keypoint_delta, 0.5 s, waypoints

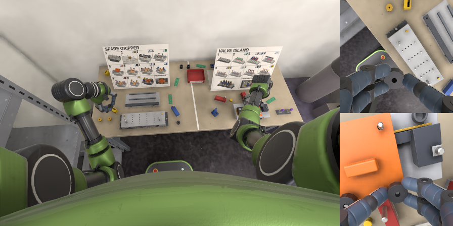R 517 874 450, -11 99 1, -99 -11 5, 15, tips 0 -17 145, 12 15 147, -12 14 147. L -287 643 316, 0 100 0, 60 0 80, 14, tips 0 16 145, 12 -15 147, -12 -15 146. Base. Head -4 67. Camera 965, 0 92 39, 100 0 0

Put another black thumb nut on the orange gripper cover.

R489499489490499503548502539t500515495i500485494m500488495 L500500500491500489508500511t500489496i500511496m500508497 B500500500
